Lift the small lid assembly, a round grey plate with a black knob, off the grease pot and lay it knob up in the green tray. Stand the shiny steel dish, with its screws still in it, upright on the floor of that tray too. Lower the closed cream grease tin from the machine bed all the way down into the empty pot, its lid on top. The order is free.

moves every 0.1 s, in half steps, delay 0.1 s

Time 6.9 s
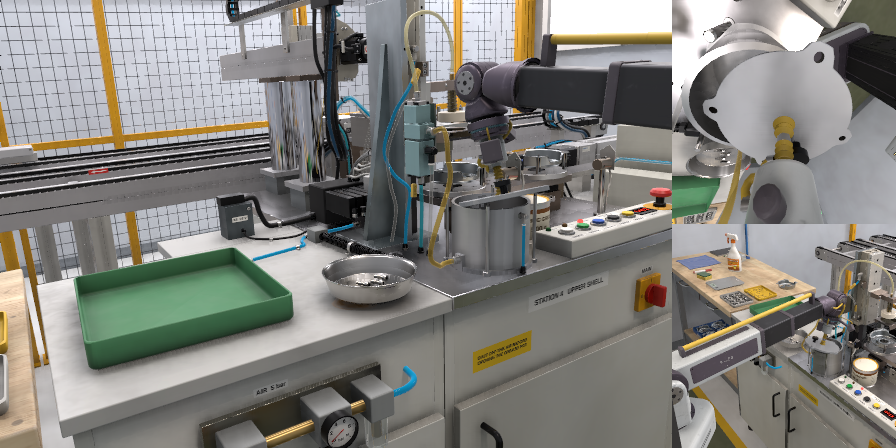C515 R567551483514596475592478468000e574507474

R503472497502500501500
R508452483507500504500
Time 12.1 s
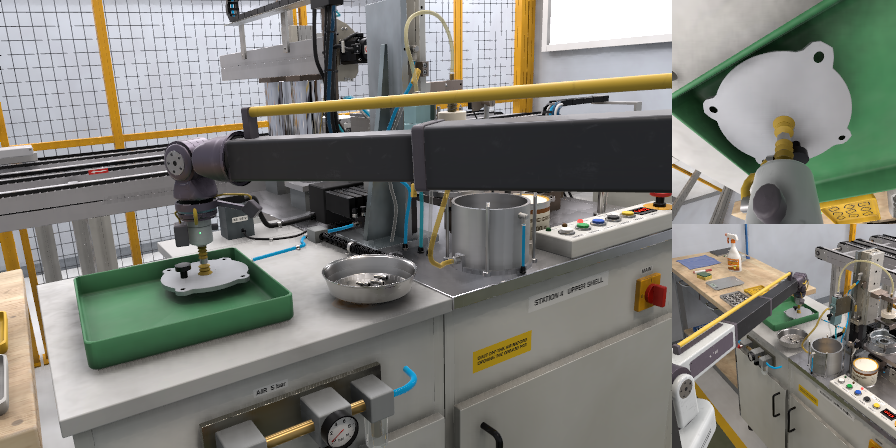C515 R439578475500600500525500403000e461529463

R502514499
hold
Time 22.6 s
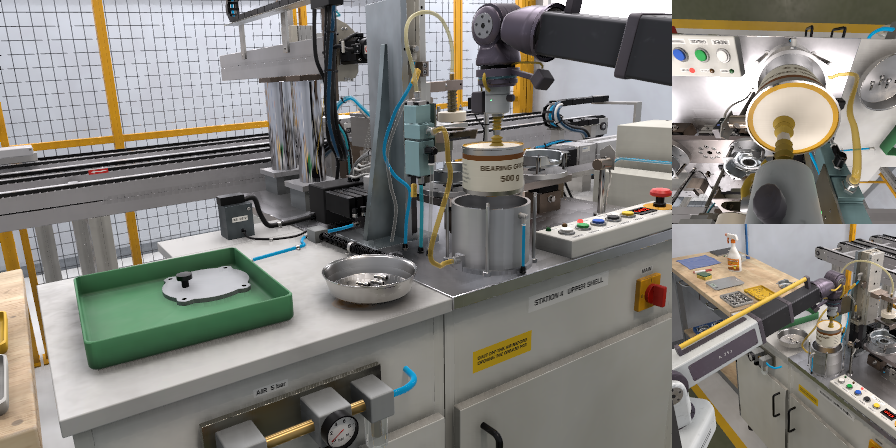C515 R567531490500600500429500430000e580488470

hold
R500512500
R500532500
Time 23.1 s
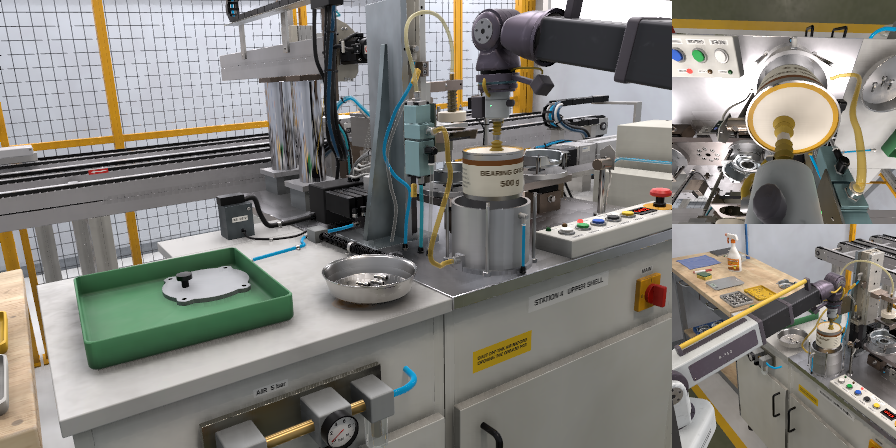C515 R567535490500600500429500430000e580491470

R499566498
R500564500
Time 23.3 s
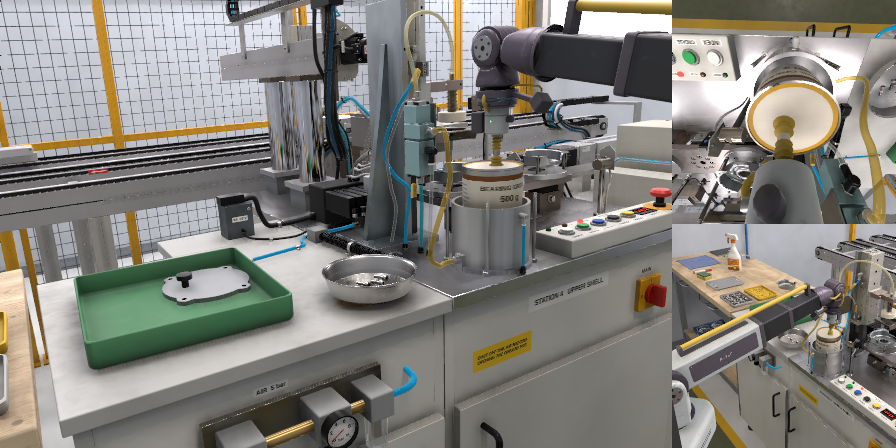C515 R567544490500600500429500430000e580500469

R500562500
R500556500
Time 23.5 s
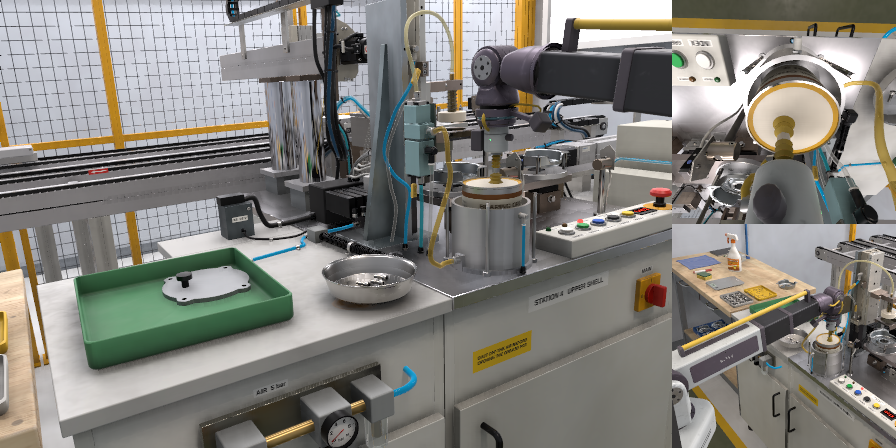C515 R567551490500600500429500430000e580507469

R501544498
R502528499
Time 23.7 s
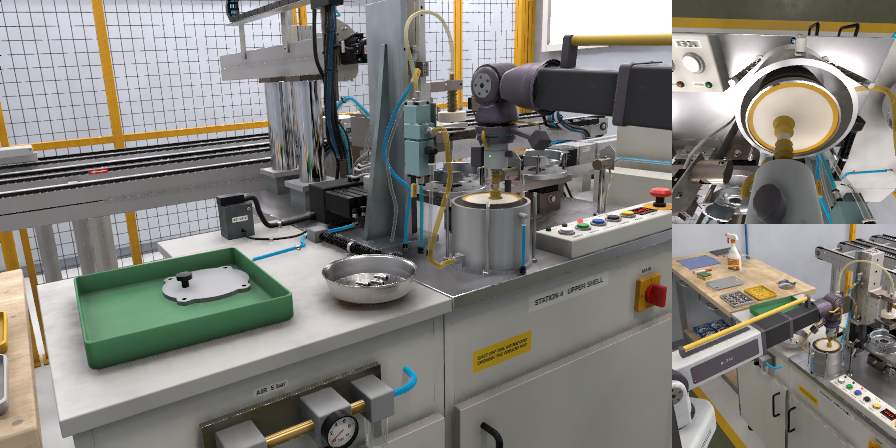C515 R567556490500600500429500430000e580509469

R502518499
R500514500
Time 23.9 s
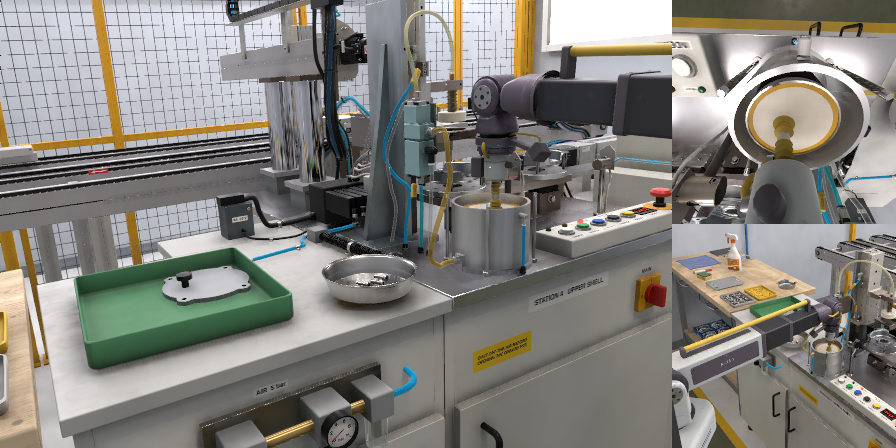C515 R567560490500600500429500430000e580513469

hold
hold
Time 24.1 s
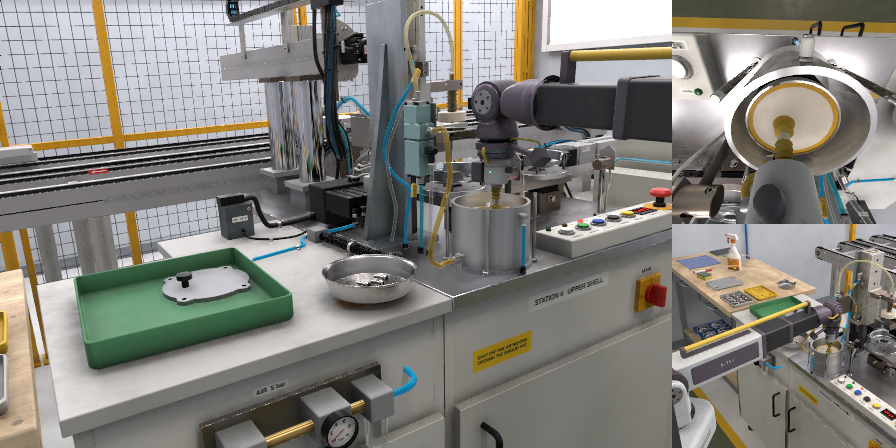C515 R567562490500600500429500430000e580514469

R500502500500500500530
hold
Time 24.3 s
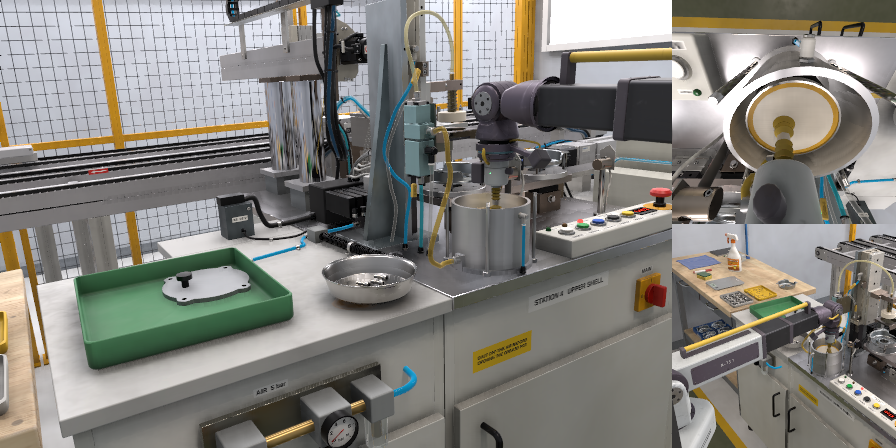C515 R567562490500600500429500430000e580514469

hold
hold
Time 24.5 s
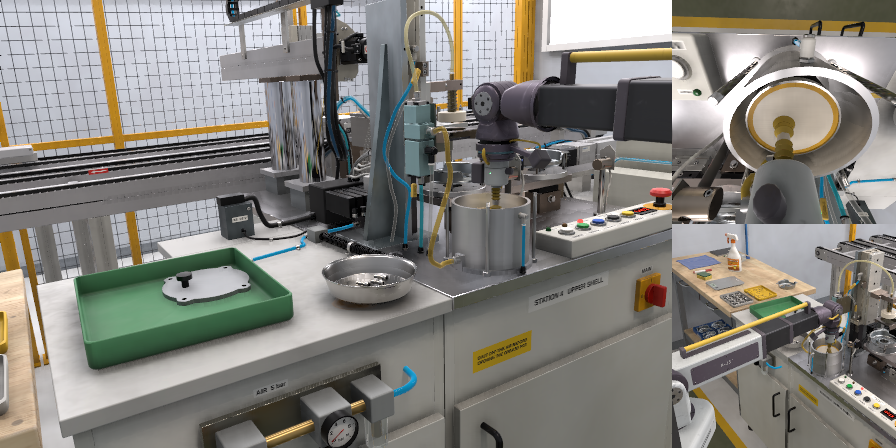C515 R567562490500600500429500430040e580515469

hold
hold
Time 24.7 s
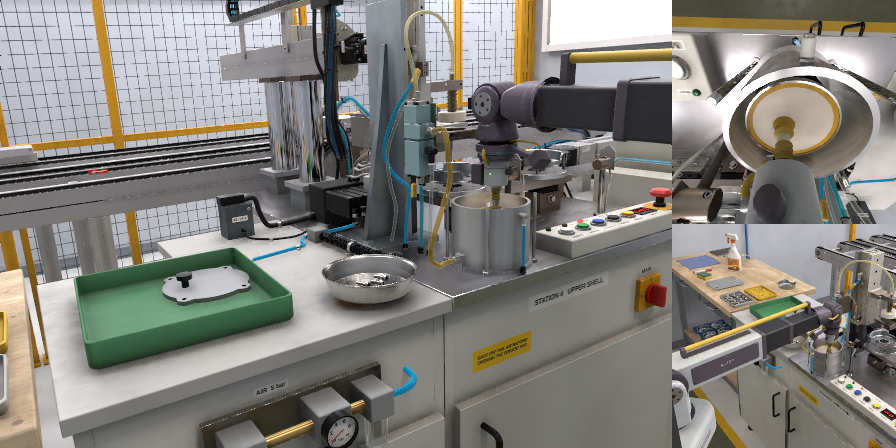C515 R567562490500600500429500430040e580515469

R500480500
R500456500
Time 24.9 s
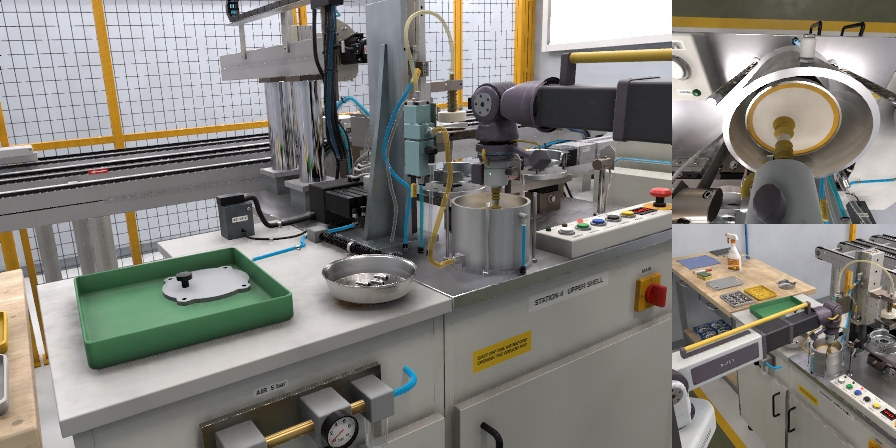C515 R567562490500600500429500430040e580515469

R498430499
R494416493
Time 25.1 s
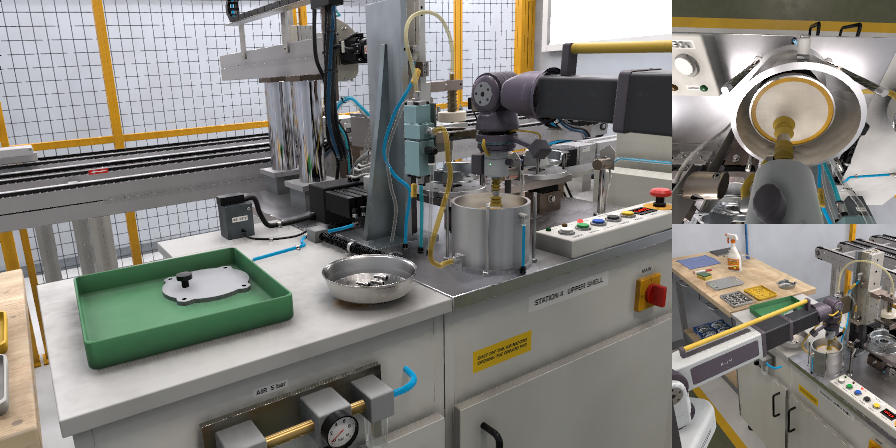C515 R567556490500600500429500430040e580511469

R486424479502500501500
R476440463506500507500
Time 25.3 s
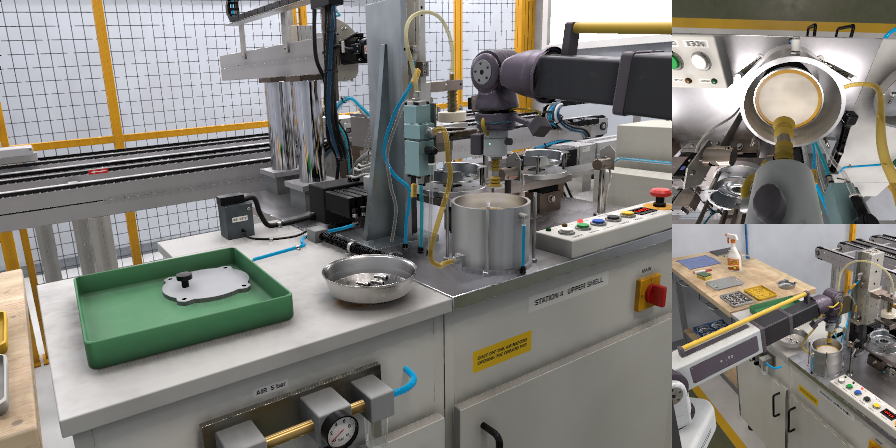C515 R566547489500600500429500430040e580504469

R460466444516500512500
R448486431524500519500
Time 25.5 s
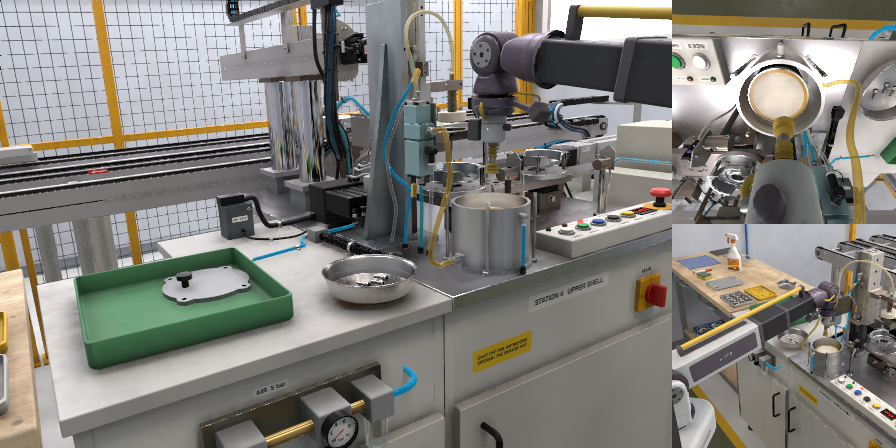C515 R561541483495600506429501430040e578497460

R441504427527500524500
R435512428526500526500
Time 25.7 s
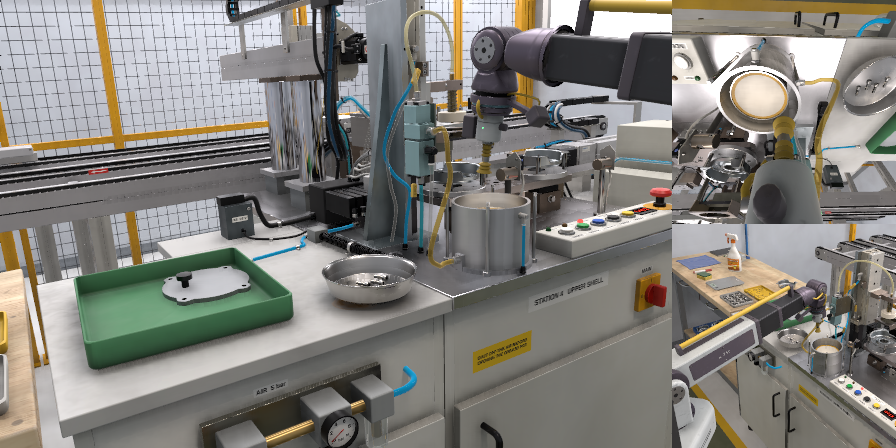C515 R557541477490599513429502430040e578497454

R430524432519498524500
R423532436512498520500
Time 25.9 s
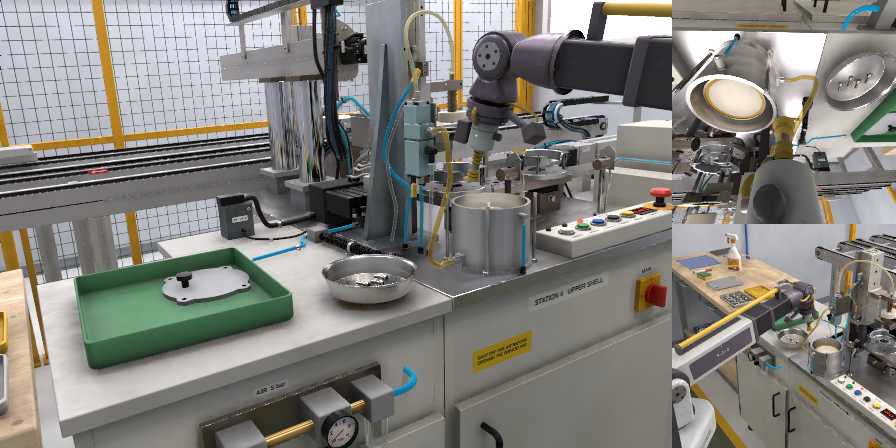C515 R550543469481596522429501430040e576499443

R419542445507500517500
R417550452504500515500
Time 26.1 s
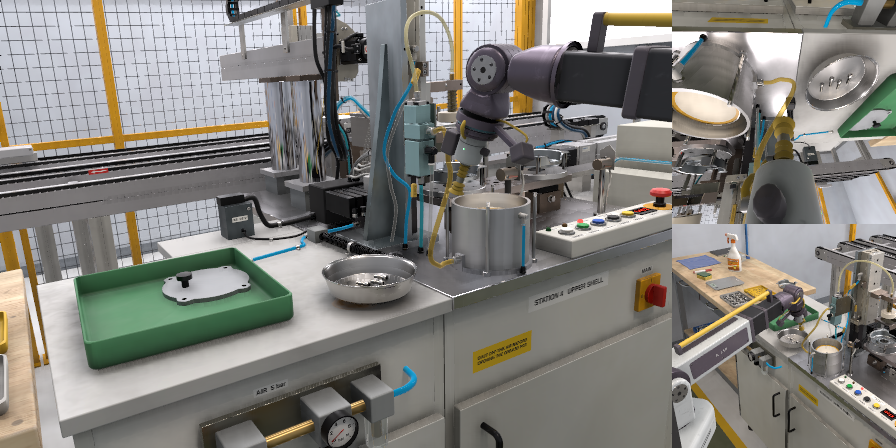C515 R540548461473593525429499429040e571506432

R418554456504498514500
R421556459503498512500
